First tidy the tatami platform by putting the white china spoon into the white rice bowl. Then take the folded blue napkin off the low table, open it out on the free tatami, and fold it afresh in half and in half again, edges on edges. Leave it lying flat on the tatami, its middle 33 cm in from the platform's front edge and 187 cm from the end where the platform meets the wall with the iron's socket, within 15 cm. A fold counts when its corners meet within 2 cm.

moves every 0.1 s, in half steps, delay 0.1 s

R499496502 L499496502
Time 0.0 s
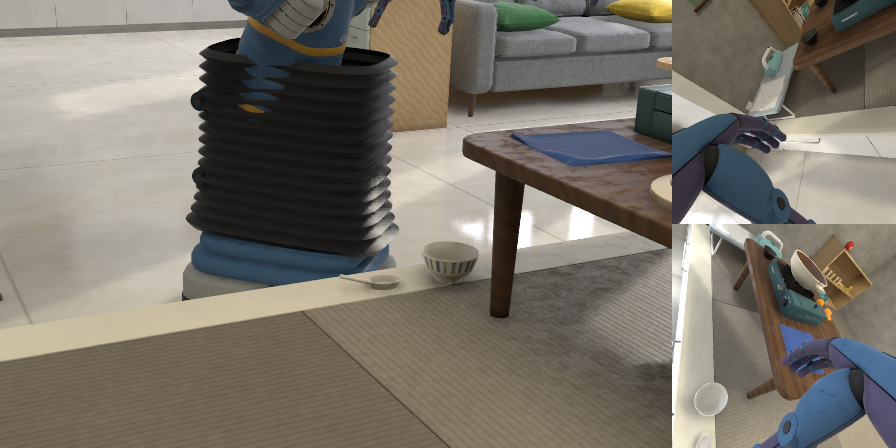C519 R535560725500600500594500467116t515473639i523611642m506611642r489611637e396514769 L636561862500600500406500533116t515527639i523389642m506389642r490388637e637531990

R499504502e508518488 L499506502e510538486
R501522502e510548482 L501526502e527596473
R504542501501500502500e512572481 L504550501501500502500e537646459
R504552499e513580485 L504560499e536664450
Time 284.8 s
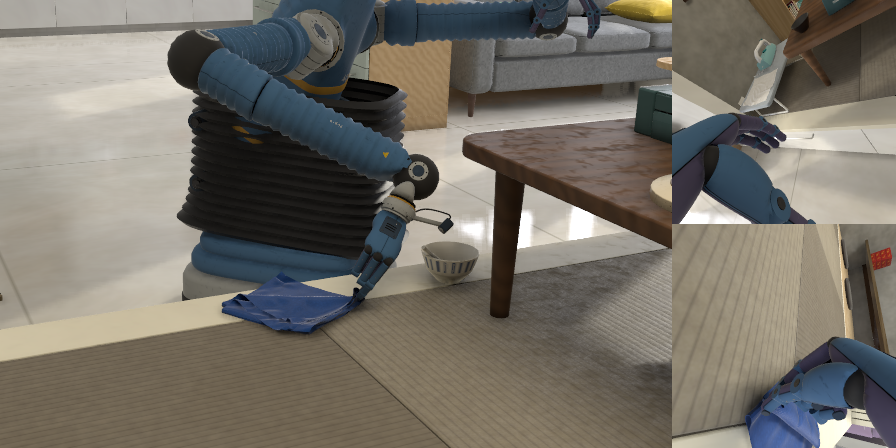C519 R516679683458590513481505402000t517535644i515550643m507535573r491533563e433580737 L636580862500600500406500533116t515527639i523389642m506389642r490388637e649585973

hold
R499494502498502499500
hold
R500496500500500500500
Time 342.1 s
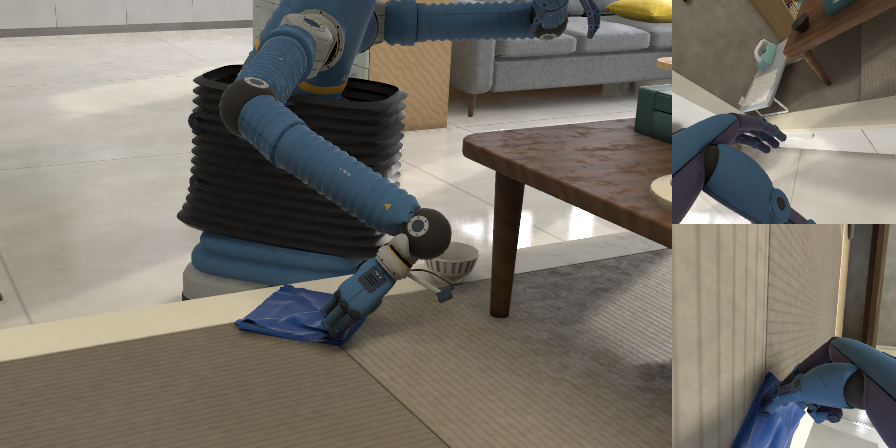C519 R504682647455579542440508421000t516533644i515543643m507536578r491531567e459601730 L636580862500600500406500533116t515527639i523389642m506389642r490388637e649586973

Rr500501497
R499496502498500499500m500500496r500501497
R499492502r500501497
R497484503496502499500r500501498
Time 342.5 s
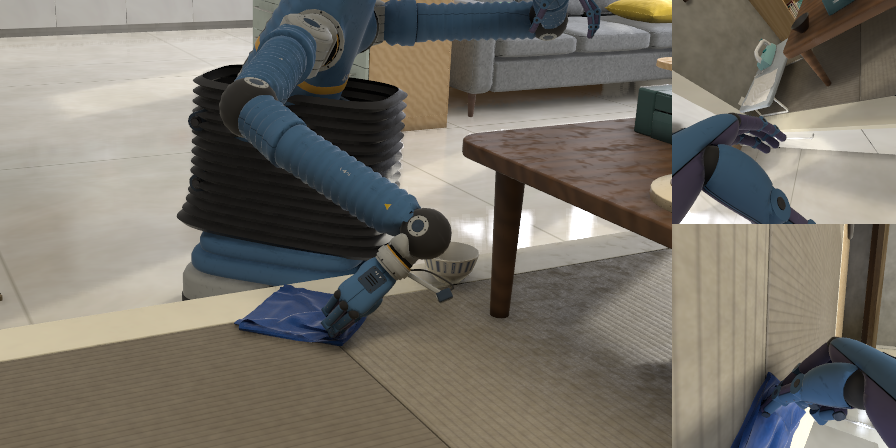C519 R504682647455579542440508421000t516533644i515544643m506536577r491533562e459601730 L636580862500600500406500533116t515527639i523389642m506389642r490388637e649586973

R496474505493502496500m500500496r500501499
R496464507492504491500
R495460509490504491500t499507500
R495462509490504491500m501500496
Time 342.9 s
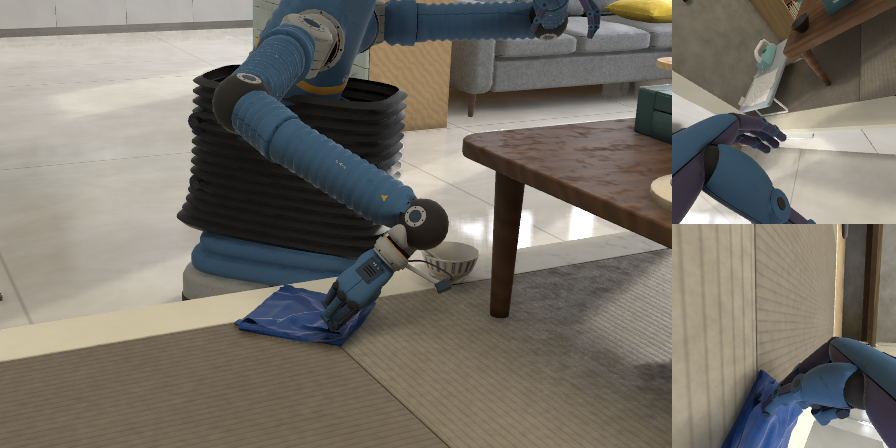C519 R503678647458582539439506421000t516533644i515544643m506537576r491534560e454599730 L636580862500600500406500533116t515527639i523389642m506389642r490388637e649586973

R496470507493504494500
R498478506497502497500i501494496
Rm500500496
hold
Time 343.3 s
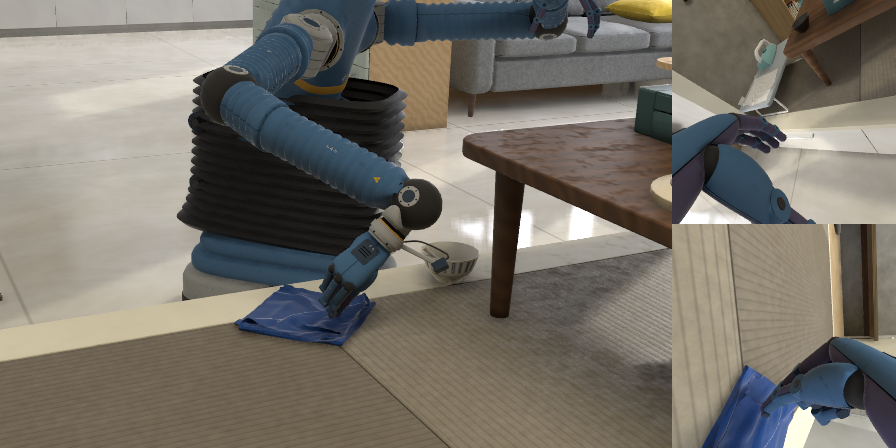C519 R503673648462585536437505422000t516533644i515544643m507536576r491534560e449596731 L636580862500600500406500533116t515527639i523389642m506389642r490388637e649586973

Rt499504500i501496498r500500501
Rt499504499i501497498r500499502
Rm500499497r500499502
R498496499t499502499i500499498m500499498r500499502
R499500498501500502500t499494500i500506499m500499501r500499504
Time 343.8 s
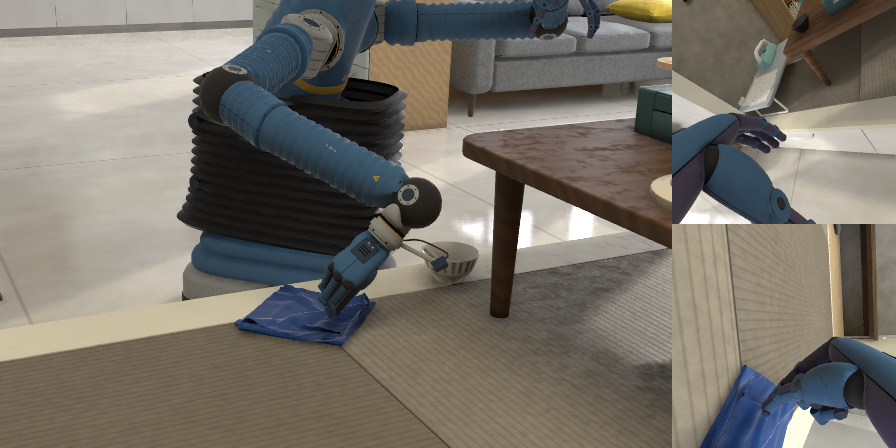C519 R503673648462585536437505422000t516534644i515546643m506536575r491533562e449595731 L636580862500600500406500533116t515527639i523389642m506389642r490388637e649586973

R500506494505498506500t499486501i500515500m500500503r500499507
R501512490509496511500t499484500i500517500m500500503r500499507
R501512490511494514500m500500503
R502510494507494511500m500500503r500499502
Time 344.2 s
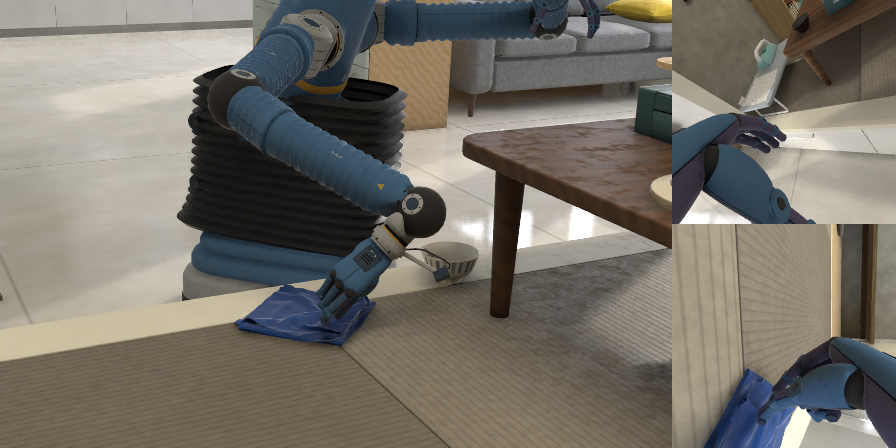C519 R503675647457581539438505421010t517523644i515562642m506535578r491532570e453598731 L636580862500600500406500533116t515527639i523389642m506389642r490388637e649586973

R499502498m500499503
Rm500500502
R499494502500500500500i500499500
R499496502
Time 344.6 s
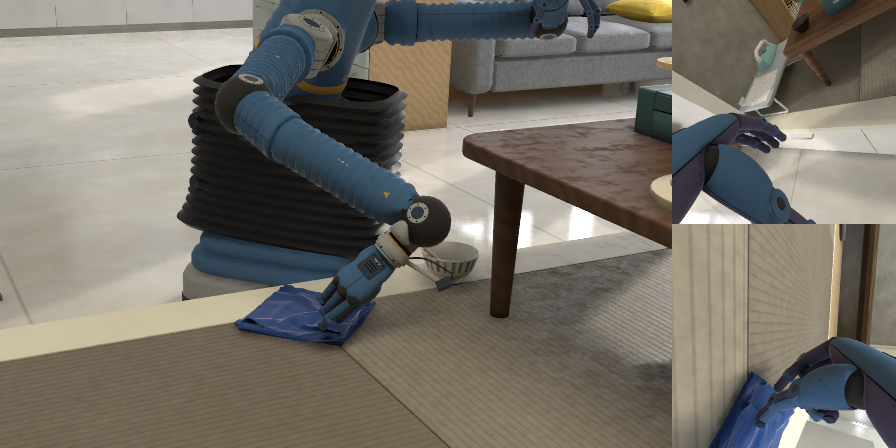C519 R503677646454579540440505420013t517521644i515565642m506534581r491531571e457600730 L636580862500600500406500533116t515527639i523389642m506389642r490388637e649586973

hold
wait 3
R501498502500498500500
R503502505
R504508507500496500500
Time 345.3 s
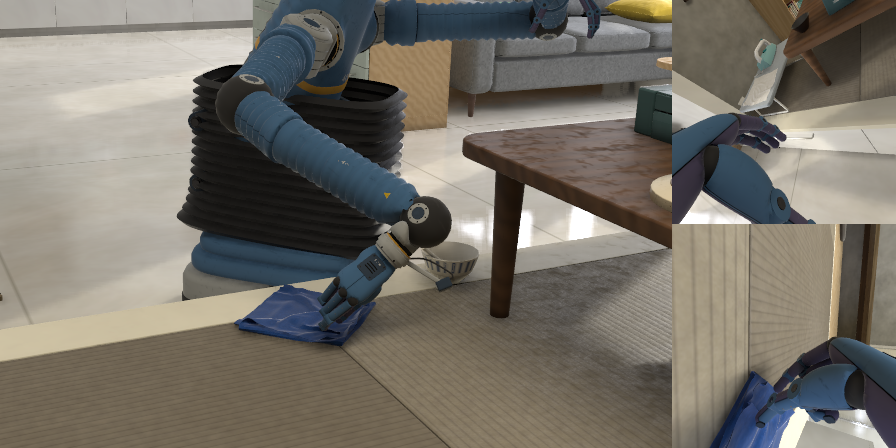C519 R503677646453579540440505420013t517521644i515564642m506534581r491531571e457600730 L636580862500600500406500533116t515527639i523389642m506389642r490388637e649586973

R506512508500494500500
R504514507
R501514504
R499510502
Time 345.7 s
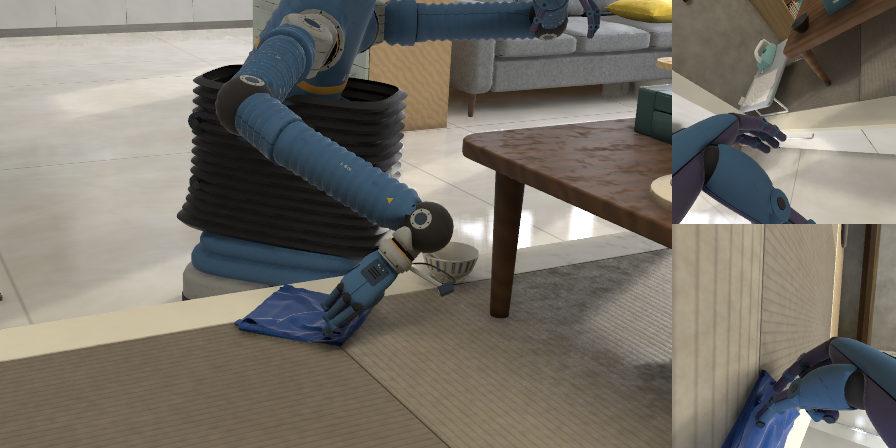C519 R504680647452579539443505418013t517521644i515564642m506534581r491531571e457600730 L636580862500600500406500533116t515527639i523389642m506389642r490388637e649586973

R500504500
hold
R499496502t498497499i500499500
hold
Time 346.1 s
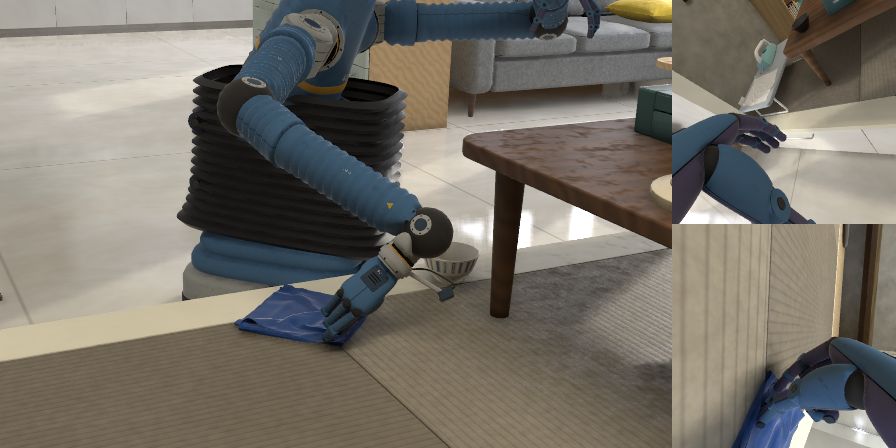C519 R504682647452579539443505418013t516521644i515564642m506534581r491531571e458601730 L636580862500600500406500533116t515527639i523389642m506389642r490388637e649586973

Rt498497500m501500500
Ri500499500
Rt498496500
Rt497497500
Rt498503500i500497500
Rt499505500i500495500
Ri500495500
Rt499505500i500495500
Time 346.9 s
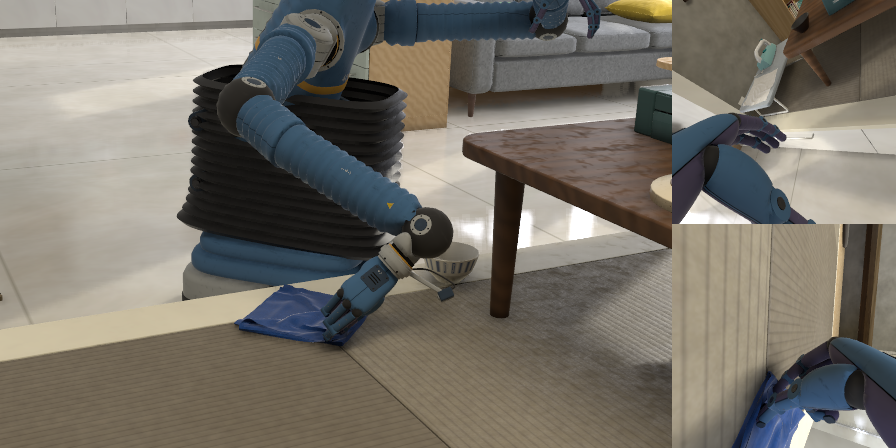C519 R504682647452579539443505418009t516523645i515560642m506534581r491531571e458601730 L636580862500600500406500533116t515527639i523389642m506389642r490388637e649586973

Ri500495500
Rt499504500i500495500
Rt499504500i500494500
Rt499504500i500494500
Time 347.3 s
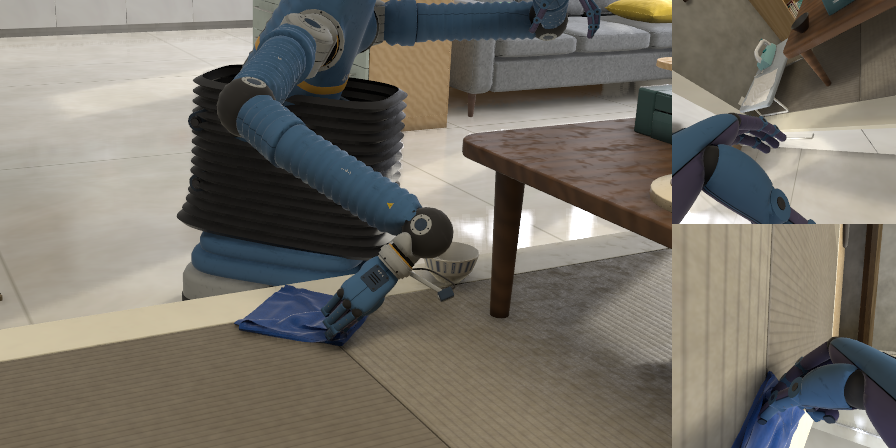C519 R504682647452579539443505418004t516525645i515555643m507534581r491531571e458601730 L636580862500600500406500533116t515527639i523389642m506389642r490388637e649586973

Rt499504500i500494500
Rt499504499i500494499
Rt499504499i500494499
Rt499505500i500494500
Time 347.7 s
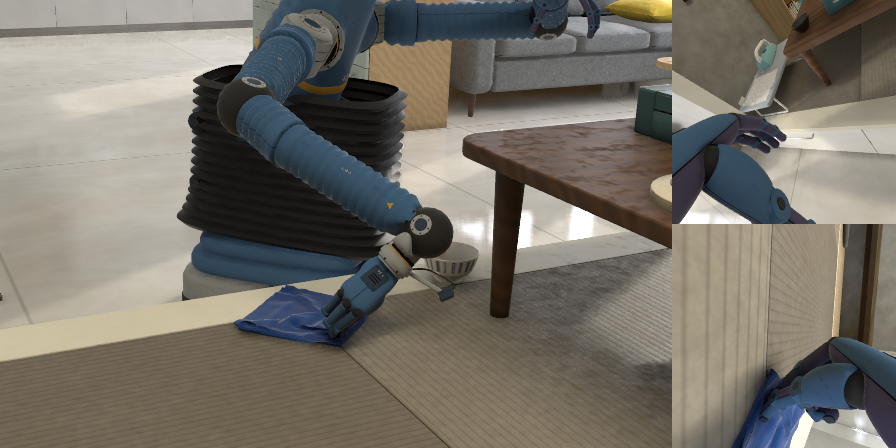C519 R504682647452579539443505418000t516528644i515547642m507535580r491531571e458601730 L636580862500600500406500533116t515527639i523389642m506389642r490388637e649586973

Rt498505499
Ri501495499
Rt499501500
Rt499504500i501492497m500499499r500500499
Rt500509500i502488495m500500496r500500496
Rt499510500
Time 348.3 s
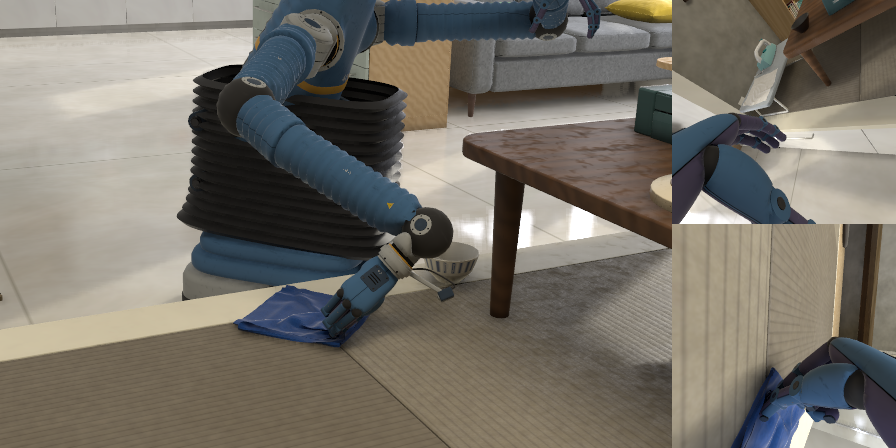C519 R504682647452579539443505418000t516529644i515545643m507535580r491531570e458601730 L636580862500600500406500533116t515527639i523389642m506389642r490388637e649586973

Rm500500496r500500496
Rm500500496r500501496
hold
Rm500500496r500501496
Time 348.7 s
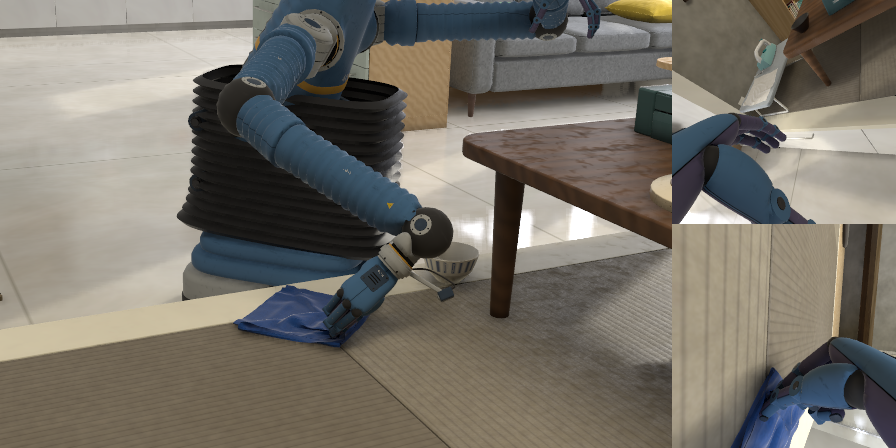C519 R504682647452579539443505418000t516529644i515544644m506535577r491532564e458601730 L636580862500600500406500533116t515527639i523389642m506389642r490388637e649586973

Rr500501497
Rr500501497
R499492504498500499500m501500496r500501497
R499486504497502497500r500501498
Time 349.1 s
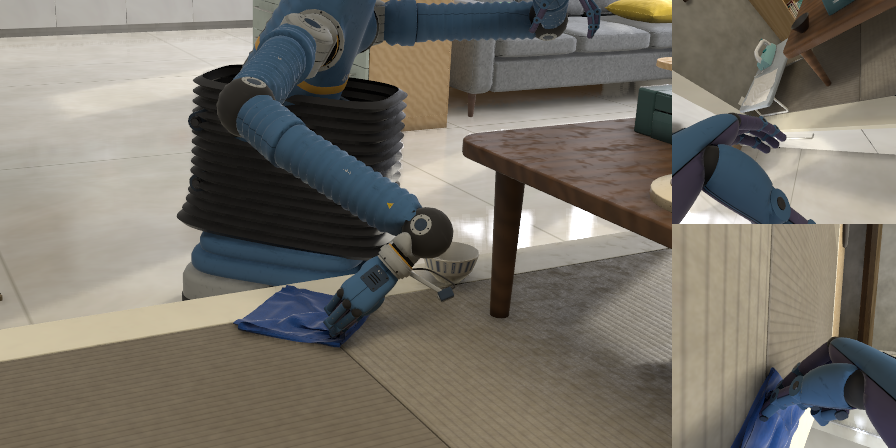C519 R504682647452579539443505418000t516529644i515544644m506536577r491533560e458601730 L636580862500600500406500533116t515527639i523389642m506389642r490388637e649586973

R496474505496504493500r500502498
R496464507493504489500
R495458509493504489500
R496460507492504491500
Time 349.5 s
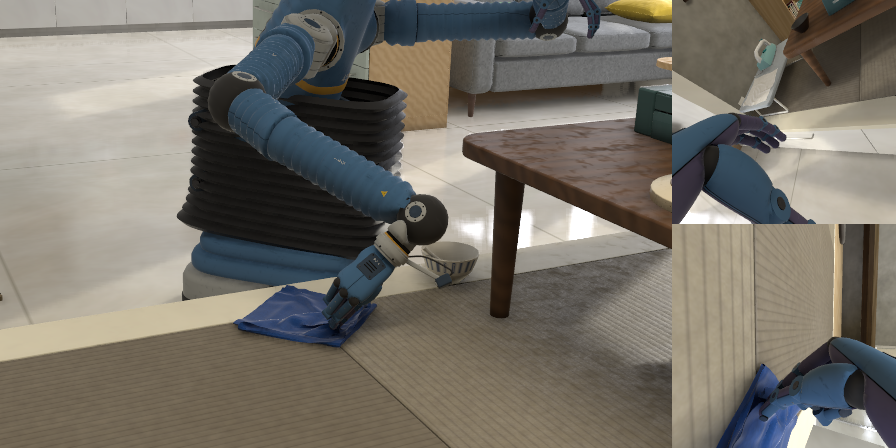C519 R504678648457583536441505419000t516529644i515544644m506535576r491535558e453598731 L636580862500600500406500533116t515527639i523389642m506389642r490388637e649586973

R496470505493504494500
R499480504497502495500
hold
hold
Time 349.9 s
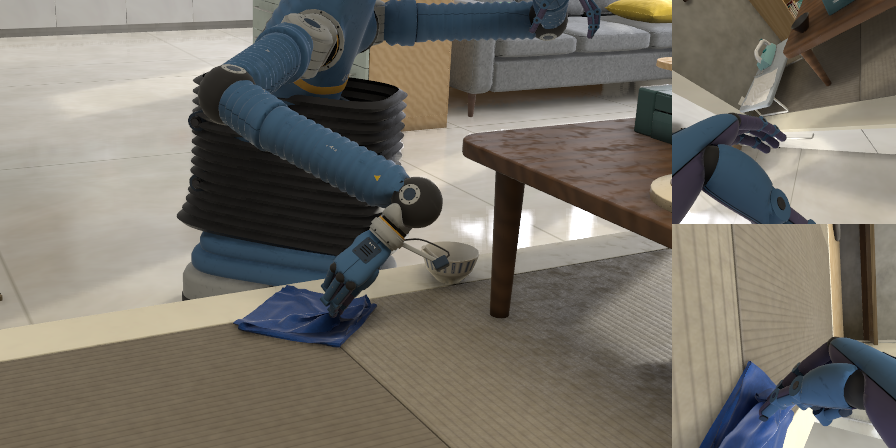C519 R504673649462586535440505420000t516529644i515544644m506535576r491535558e448595732 L636580862500600500406500533116t515527639i523389642m506389642r490388637e649586973

R499494502
hold
hold
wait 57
R498488506497502497500
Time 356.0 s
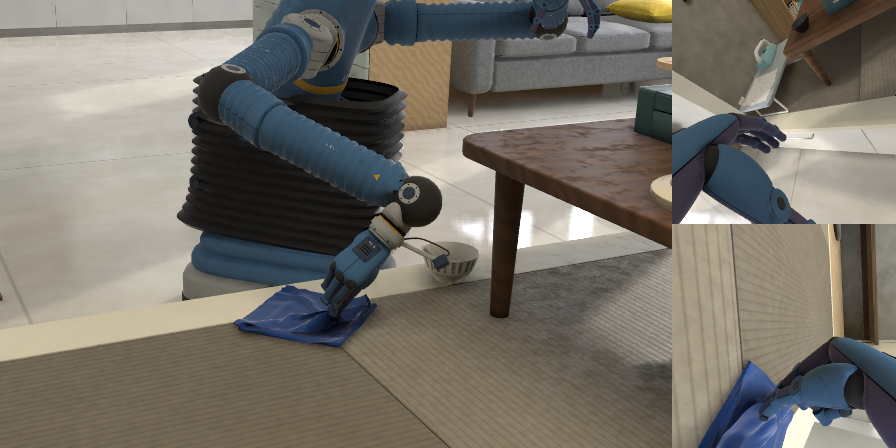C519 R504673649462586535440505420000t516529644i515544644m506535576r491535558e448595732 L636580862500600500406500533116t515527639i523389642m506389642r490388637e649586973

R498478512492504491500
R496460522486506483500
R493448529480510475500
R490446534477512472500e427470522
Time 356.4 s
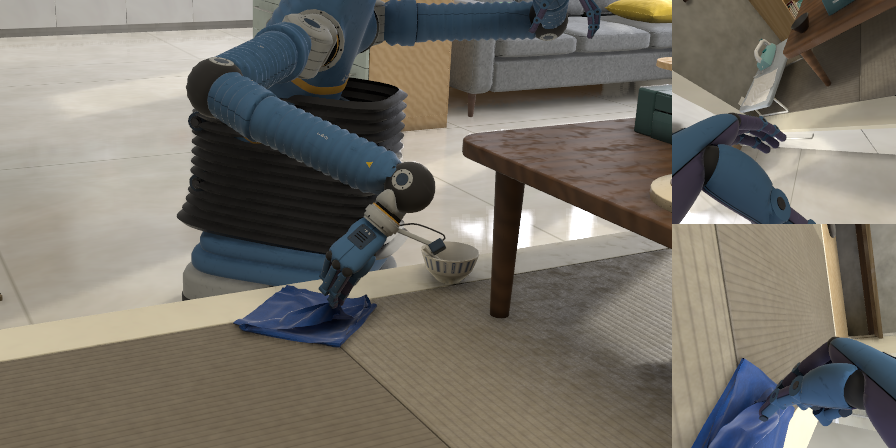C519 R504668651470591529438505422000t516529644i515544644m506535576r491535558e443592733 L636580862500600500406500533116t515527639i523389642m506389642r490388637e649586973

R488452538476512474500
R485462542476512474500
R483468543478512475500
R482472545478512475500
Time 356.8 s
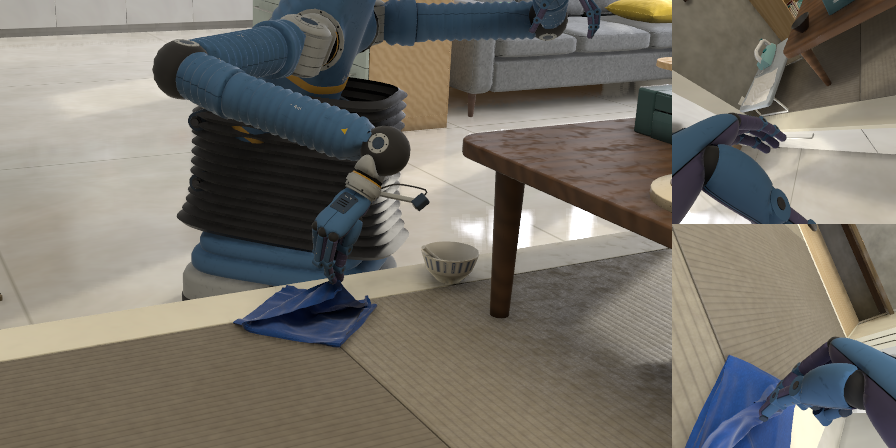C519 R502660659490599514432503427000t516529644i516544644m506535576r491535558e425585739 L636580862500600500406500533116t515527639i523389642m506389642r490388637e649586973

R482476547476512474500
R479480548476512474500
R479484548476512476500
R479490548476512476500
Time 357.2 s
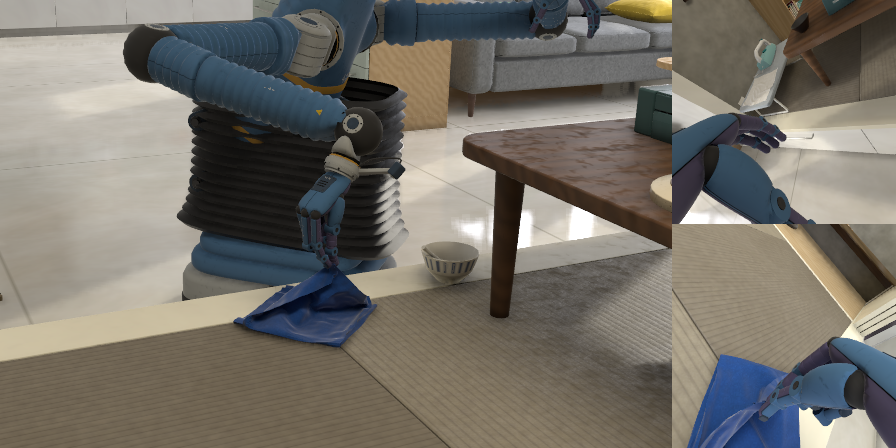C519 R499656667509600497426504432000t516529644i516544644m506535576r491535558e410579748 L636580862500600500406500533116t515527639i523389642m506389642r490388637e649586973

R479496548473512477500
R478504546473512477500e451496539
R480510546473512477500
R479514548473512477500
